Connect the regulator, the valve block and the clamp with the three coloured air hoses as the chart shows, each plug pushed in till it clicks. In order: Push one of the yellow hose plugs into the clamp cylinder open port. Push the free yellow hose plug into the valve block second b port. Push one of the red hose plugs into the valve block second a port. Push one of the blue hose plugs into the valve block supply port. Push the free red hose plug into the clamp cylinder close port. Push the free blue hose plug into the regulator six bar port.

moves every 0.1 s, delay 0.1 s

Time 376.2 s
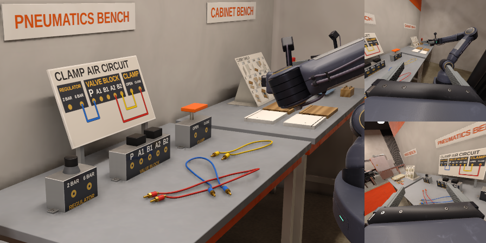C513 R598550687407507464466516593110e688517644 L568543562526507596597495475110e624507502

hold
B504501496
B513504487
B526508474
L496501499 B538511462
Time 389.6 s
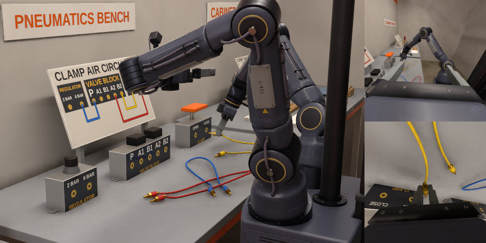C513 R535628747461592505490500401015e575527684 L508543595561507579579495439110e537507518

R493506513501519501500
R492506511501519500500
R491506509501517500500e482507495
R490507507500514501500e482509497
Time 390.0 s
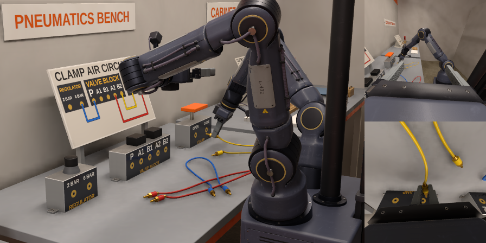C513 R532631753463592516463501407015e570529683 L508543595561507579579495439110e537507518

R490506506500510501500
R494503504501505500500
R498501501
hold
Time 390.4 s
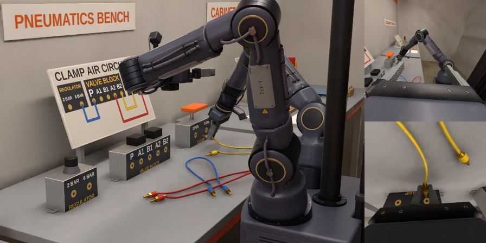C513 R528633756465591521452501413015e564533683 L508543595561507579579495439110e537507518

hold
hold
R496499502498500497500
R491498505496500493500
R488499506495500491500
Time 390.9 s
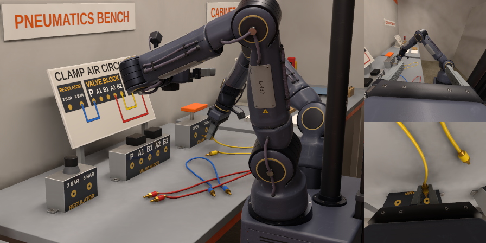C513 R527633756467593519452501412015e563534682 L508543595561507579579495439110e537507518

R489499506496501491500
R491499505
R492499503
R493499504500500500500
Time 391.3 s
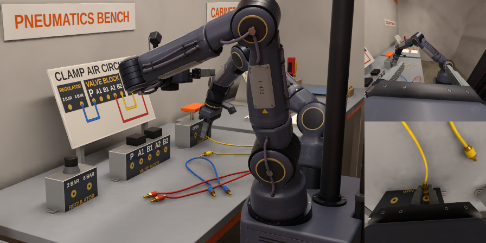C513 R522633759477596515451502413015e555541683 L508544595561507579579495439110e537507518

R491499505
R488499507
R486501507
R487500507
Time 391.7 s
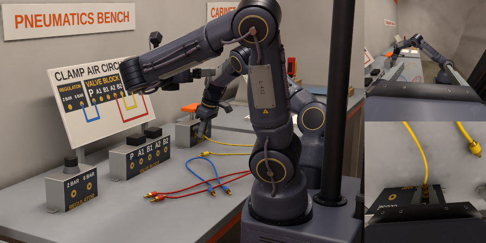C513 R519633761478597514451501413015e553544684 L508543595561507579579495439110e537507518

R486501507
R487501507
hold
hold
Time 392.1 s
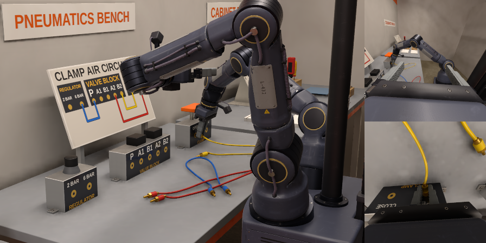C513 R518633761476596515451501413015e553546685 L509543594561507579579495439110e537507519

hold
R494500504
R498500501
R501500499
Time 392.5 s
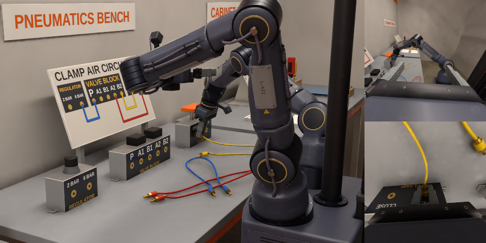C513 R518633761476596515451501413015e553545685 L508543595561507579579495439110e537507519

R503500498
R503500497
hold
hold
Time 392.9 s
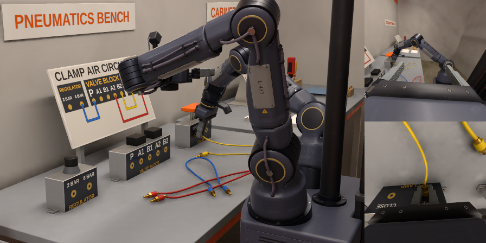C513 R518633761476596515451502413015e554544684 L508544595561507579579495439110e537507519

R501498499500500500500 B500500500
hold
hold
hold
R501499499
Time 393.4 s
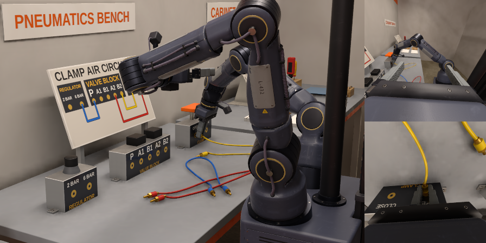C513 R518633761476596515451502413015e554544684 L508543595561507579579495439110e537507518

hold
hold
hold
R501499499500500500516
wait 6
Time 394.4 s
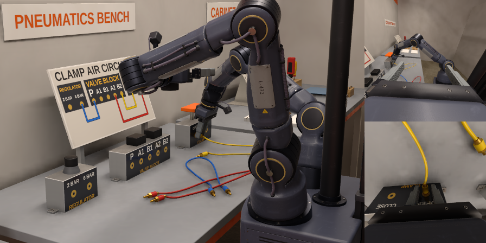C513 R518633761476596515451502413031e554544684 L508543595561507579579495439110e537507518

hold
R508486495499499499500
R516473491499498498500
R516470488500492500500
R513475486500485500500
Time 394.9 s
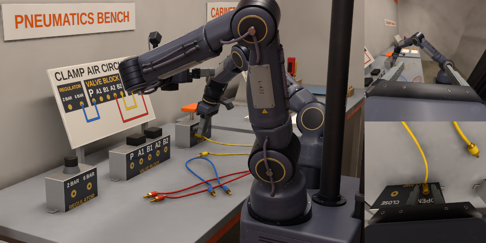C513 R521627760477596514452502412031e556539682 L508543595561507579579495439110e537507518

R511479483499482500500
R511483480499482500500
R511488476500482501500
R509494473500482501500
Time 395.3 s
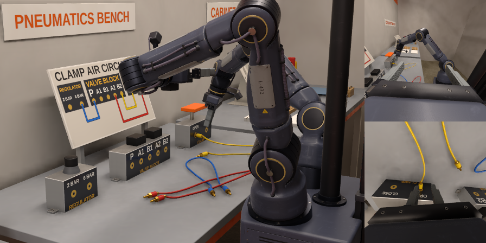C513 R526618753474596508475501403031e563530680 L508543595561507579579495439110e537507518

R507500471499482500500e509488492
R505504471499482500500
R502507472499483500500
R499509472499482501500
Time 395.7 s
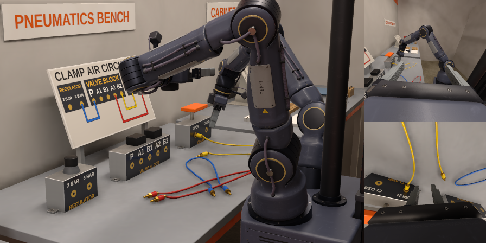C513 R529618741472596500501501400031e569524676 L508543595561507579579495439110e537507519

R497511474500482501500
R496513477500484500500
R495511481499486500500
R496509486499489500500
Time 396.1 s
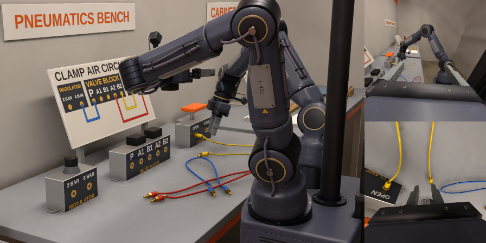C513 R527623730472596493527500404031e571522676 L508543595561507579579495439110e537507519

R498505492500494500500
hold
hold
R501499499
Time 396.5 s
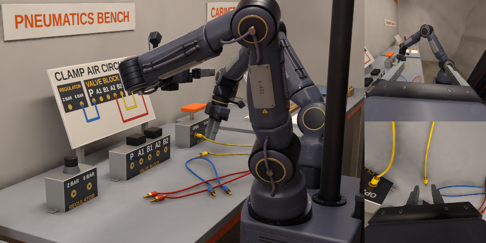C513 R526626726473596489537500407031e570523676 L508543595561507579579495439110e537507519

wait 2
R497513498500501500500
R493525496
R493528495500501499500
R494522496e486512503
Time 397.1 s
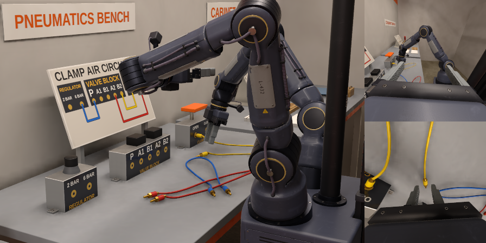C513 R524631726473596489536500407031e568525678 L508543595561507579579495439110e537507519

R496516497501501500500
R497511498
R499507499
R499506499
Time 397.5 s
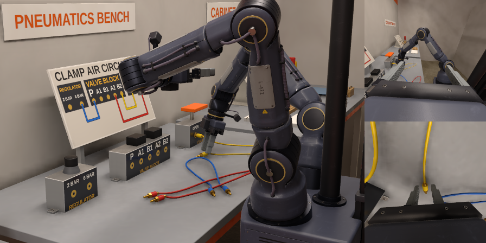C513 R522639724474596490535500406031e564529679 L508543595561507579579495439110e537507518

R499505499
R499504499
R500503499
R500503499
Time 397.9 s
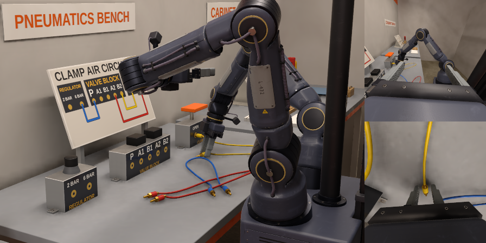C513 R521642724474596490535500406031e563531680 L508543595561507579579495439110e537507518

hold
hold
R501499500500500500469
hold
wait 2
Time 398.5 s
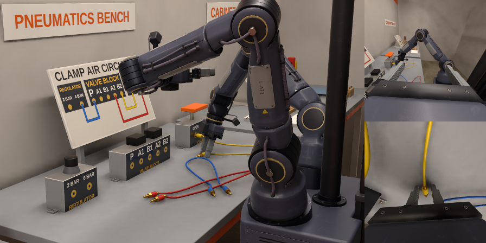C513 R521643724474596490535500406031e562531680 L508543595561507579579495439110e537507518

hold
hold
hold
hold
R498488495500502501500
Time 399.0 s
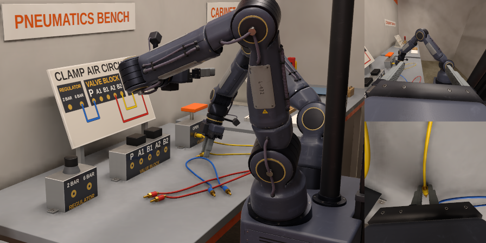C513 R521643724474596490535500406015e562531680 L508543595561507579579495439110e537507518

R496477490500505501500
R494473487499510502500
R493475486499515503500
R492479484499517503500
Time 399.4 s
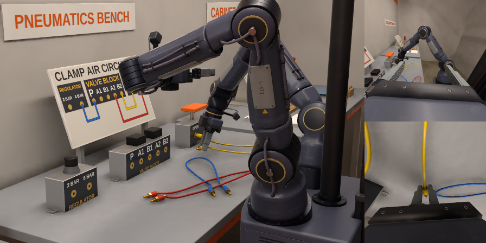C513 R519634720470595493524500403014e565526675 L508543595561507579579495439110e537507518

R491482481499517503500
R489487478500517504500
R489492477500517504500e499488477
R488497477500518503500
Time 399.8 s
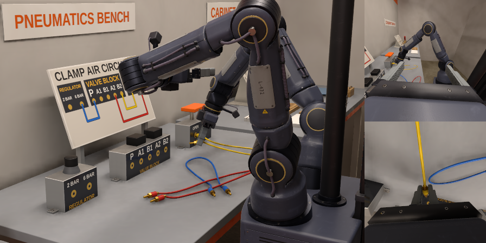C513 R515627712464593501499500400014e568519667 L508543595561507579579495439110e537507518

R487501477500517503500
R486505479501517504500
R484506482501517504500
R482509489501517503500
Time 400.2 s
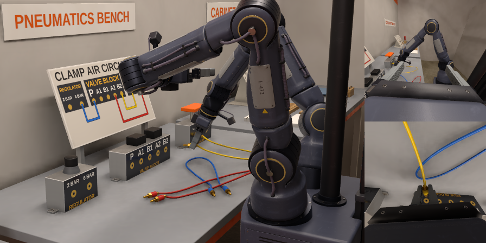C513 R508629703461591511473500404014e565516658 L508544595561507579579495439110e537507519

R481510497501515503500
R482510503501512503500
R485509506501508502500
R491505505501504501500
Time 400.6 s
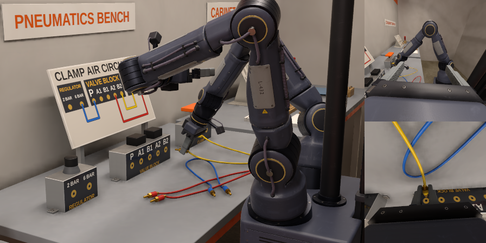C513 R500633702461590520454500411014e557519653 L508544595561507579579495439110e537507519

R498501502
hold
hold
hold
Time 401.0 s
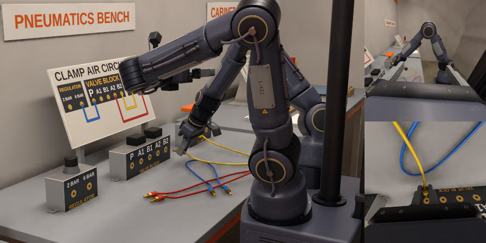C513 R499634703461589522452500412014e554521653 L508543595561507579579495439110e537507518

R493499504500501500500
R487499507
R487500507
R489499506
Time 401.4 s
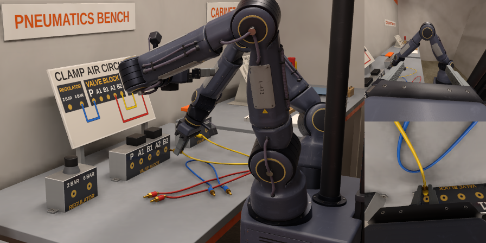C513 R495634705461589522451500413014e552523652 L508544595561507579579495439110e537507518

R491499505
R490499506
R490500506
R489499506
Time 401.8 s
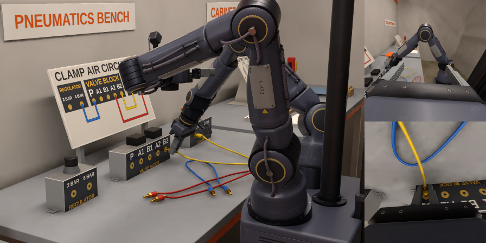C513 R491634708461590522451500413014e548526652 L508543595561507579579495439110e537507518

R488499507
R488499507
hold
hold
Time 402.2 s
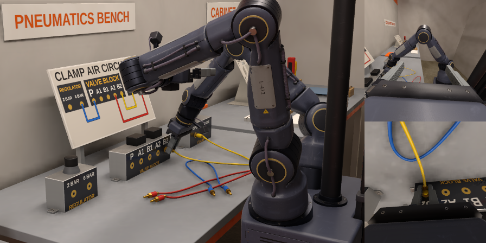C513 R488634709462590521451500413015e545528651 L508543595561507579579495439110e537507519

R495499503
R498499501e500500499
R501499500
R503499499
R503499498500500501500
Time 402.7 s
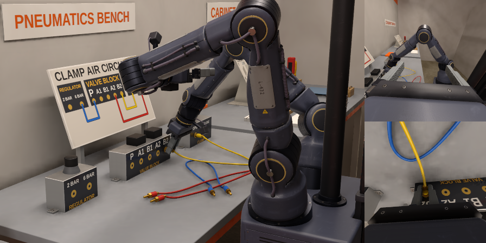C513 R488634709462590522451500413014e546528651 L508544595561507579579495439110e537507519

hold
hold
R502499499
R502499500500500500500
hold
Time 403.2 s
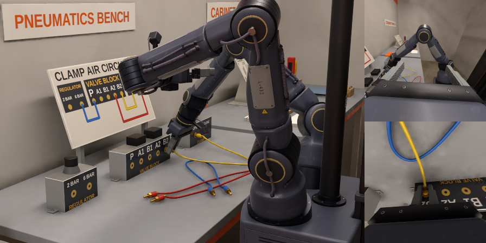C513 R488634709461589522451500413014e546527651 L508543595561507579579495439110e537507518

hold
R501499500
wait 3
R501499500500500500516
hold
hold
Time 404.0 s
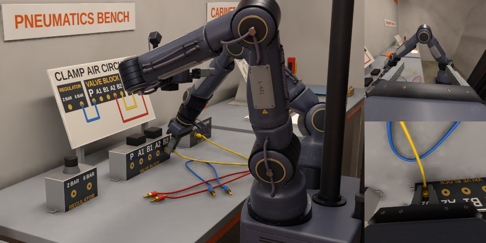C513 R488634709461590522451500413015e546528651 L508543595561507579579495439110e537507518

hold
hold
hold
R510486494
R518473488500498500500
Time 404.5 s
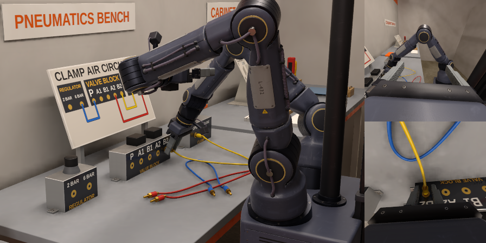C513 R489634709461590522451500413030e546528651 L508544595561507579579495439110e537507518

R519466478500491500500
R514470470499485499500
R507477462499482499500
R501486457499481499500
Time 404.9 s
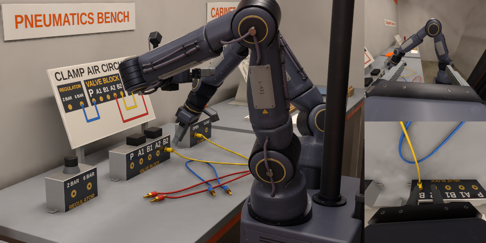C513 R495621699459590515465500406030e558517647 L508543595561507579579495439110e537507518

R496492452500481499500e513491488
R494497452500482499500e507494488
R492499452500482499500e504496491
R492500452499481499500e503497493
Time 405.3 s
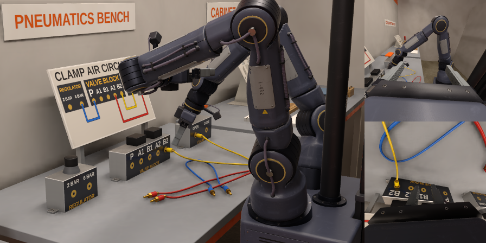C513 R493618678457590504492500400030e564512642 L508543595561507579579495439110e537507519

R492499453499482499500e501499492
R493499454500482499500e500499492
R493500453500482500500e498500492
R493501453500482500500
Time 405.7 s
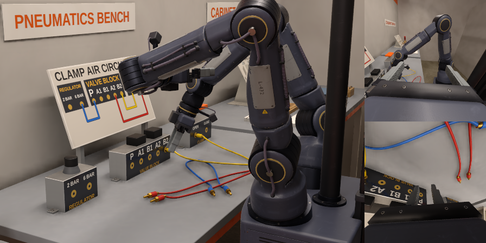C513 R489618658459591492520500402030e565511638 L508543595561507579579495439110e537507519

R493503454500482499500
R493506453500481499500
R493510455500481500500
R494513460500483500500
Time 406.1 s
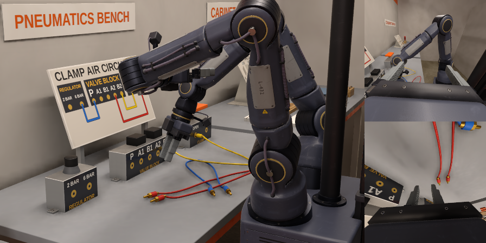C513 R485620638464591482546500411030e563512635 L508544595561507579579495439110e537507519

R496513468500486500500
R497512476500489500500
R499507486500494500500
R500502496
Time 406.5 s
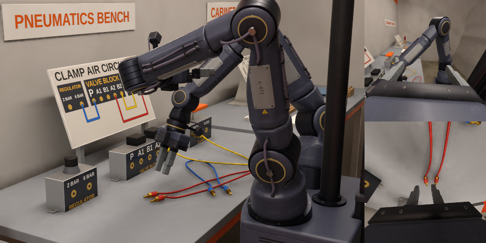C513 R483626625469592476562500421030e557516633 L508544595561507579579495439110e537507519

Re499501497
hold
hold
hold
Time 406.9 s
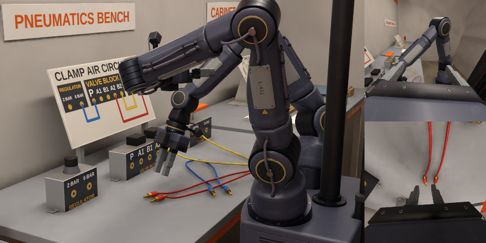C513 R483626625469592475562500422030e556516632 L508544595561507579579495439110e537507519

hold
hold
hold
R501499501
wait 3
R497512497500499500500
R493523495
R492526495
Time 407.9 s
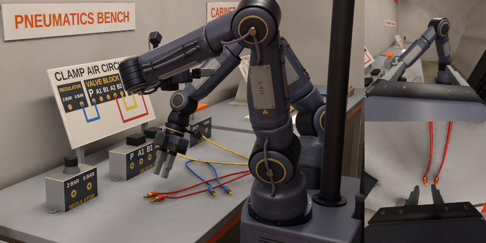C513 R482630624469592475563500422030e555517633 L508543595561507579579495439110e537507518

R493521495
R495516496
R497511497
R499508498
